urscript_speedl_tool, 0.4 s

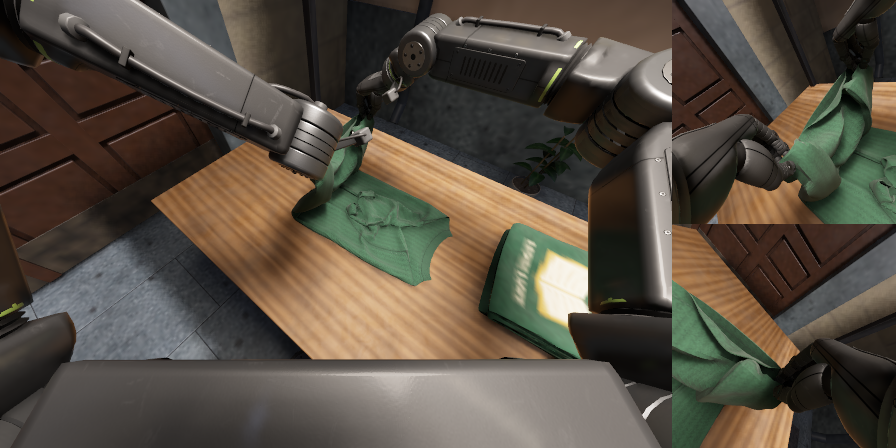R 81 314 534, 7 98 17, -74 -6 67, 0, tips 12 38 103, 17 49 106, 3 47 104, -11 42 103, -23 44 92. L -47 314 348, 12 97 23, 47 14 -87, 0, tips 14 -38 102, 17 -50 105, 3 -48 104, -11 -44 102, -24 -46 92. Base. Head 0 56. Camera 1361, 0 83 56, 100 0 0

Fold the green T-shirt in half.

speedl(in_tool([-0.001, 0.000, 0.001, 0.00, 0.00, 0.00]), a=5) # right
rq_move(255) # right
set_thumb([0.000, 0.000, 0.000]) # right
set_index([0.000, 0.000, 0.000]) # right
set_middle([0.000, 0.000, 0.000]) # right
set_ring([0.000, 0.000, 0.000]) # right
set_little([0.000, 0.000, 0.000]) # right
speedl(in_tool([0.001, 0.000, 0.000, 0.00, 0.00, 0.00]), a=5) # left
rq_move(255) # left
set_thumb([0.000, 0.000, 0.000]) # left
set_index([0.000, 0.000, 0.000]) # left
set_middle([0.000, 0.000, 0.000]) # left
set_ring([0.000, 0.000, 0.000]) # left
set_little([0.000, 0.000, 0.000]) # left
set_base([-0.119, -0.167, -0.004])
set_head([0.00, 0.00])
